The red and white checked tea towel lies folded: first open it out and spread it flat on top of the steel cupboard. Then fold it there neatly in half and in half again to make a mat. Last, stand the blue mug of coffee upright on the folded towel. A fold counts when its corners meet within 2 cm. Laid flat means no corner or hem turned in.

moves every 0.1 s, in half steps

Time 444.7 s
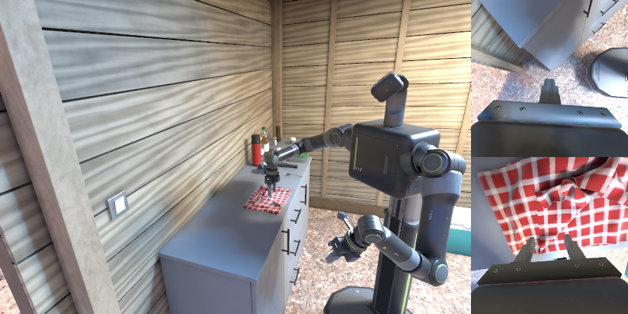C519 R545689616499600495553505584060e610622652 L573667440459583537589529534000e652668428

R488484603498514510500
R491486589500510508500
R493490573500508506500
R496492558500506503500
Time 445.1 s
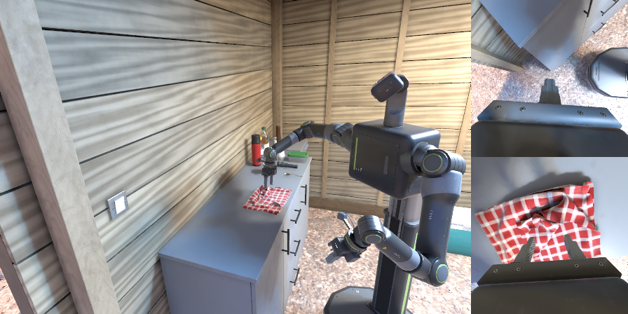C519 R542687636493600494560509579060e611602658 L573667440459583537589529534000e652668428

R497494538
R501496516
hold
R504496499
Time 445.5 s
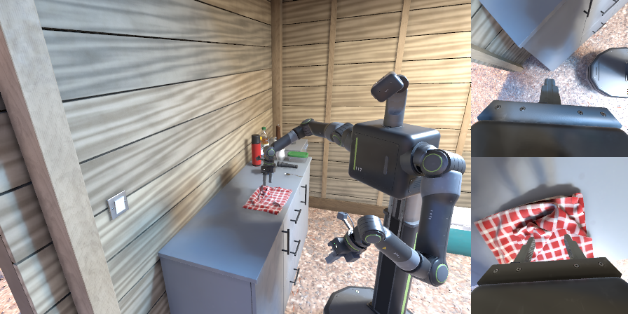C519 R541686641492600494561510578060e611600658 L573667440459583537589529534000e651668428

hold
R500502506500502497478
R492512518499504493500
R483522526499506487500
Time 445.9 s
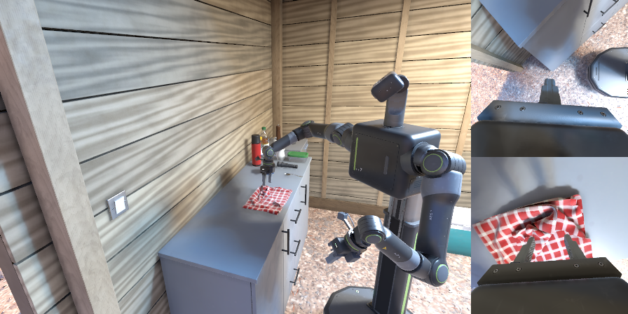C519 R540687643495600494563508578060e610605657 L573667440459583537589529534000e651668428

R481530530501510483500
R488534522502508485500
R494534511500504492500
R498530504
